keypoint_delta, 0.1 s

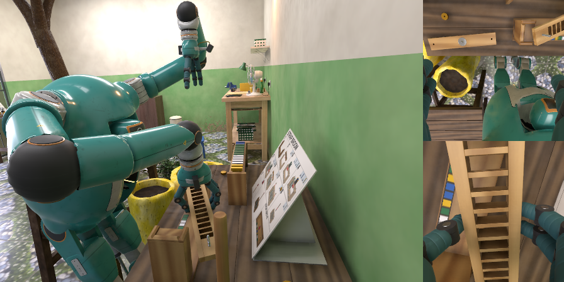R -55 373 634, 6 96 27, 98 -10 17, 53, tips 0 -37 145, 12 33 146, -12 34 146. L -71 44 931, 0 100 0, -20 0 -98, 126, tips 0 75 145, 12 -74 147, -12 -74 147. Base. Camera 504, -2 28 96, 100 6 0

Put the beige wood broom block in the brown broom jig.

R501476514509501481481509473t500534489i500473492m500473492 L500500500
